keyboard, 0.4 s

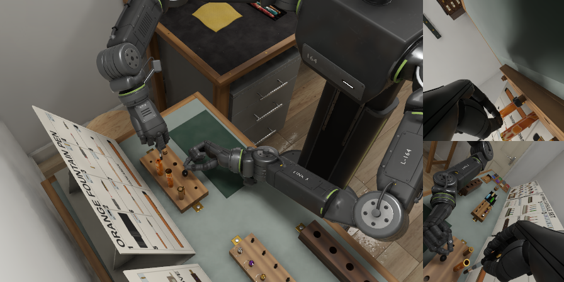R -120 710 506, -1 100 1, 58 1 -82, 5, tips 12 31 104, 21 48 105, 5 49 105, -8 36 47, -18 35 42. L -59 839 519, -90 15 -41, 41 1 -91, 0, tips 13 -35 103, 14 -45 104, 5 -37 62, -8 -34 55, -18 -33 50. Base. Camera 917, 0 81 58, 100 0 0

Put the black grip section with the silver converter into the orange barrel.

R> d4 f8 s4 x5 L> a7 f2 s5 thumb -1 15 6 index -3 -10 6 middle 0 0 3 ring 0 0 2 little 0 0 2
